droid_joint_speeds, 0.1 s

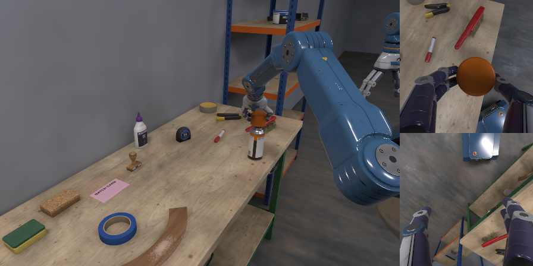R joints 160 0 90 0 -69 -90, 547 -225 1242, 0 0 -100, 0 100 0, 126, tips 0 -75 146, 12 74 147, -12 74 147. L joints 125 -3 67 35 -30 36, 777 137 1095, 50 -29 -82, -50 -87 0, 57, tips 0 53 145, 12 -21 147, -12 -21 147. Torso joints 816. Camera -250 622 1558, 87 -21 -44, -23 -97 1

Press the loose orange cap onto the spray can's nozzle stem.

[0.00, 0.00, 0.00, 0.00, 0.00, 0.00, 0.00, 0.000, 0.000, 0.000, 0.000, 0.000, 0.000, 0.000, 0.000, 0.000, -0.01, -0.02, 0.04, 0.06, 0.05, -0.05, 0.66, 0.000, 0.000, 0.000, 0.000, 0.000, 0.000, 0.000, 0.000, 0.000, 0.000]
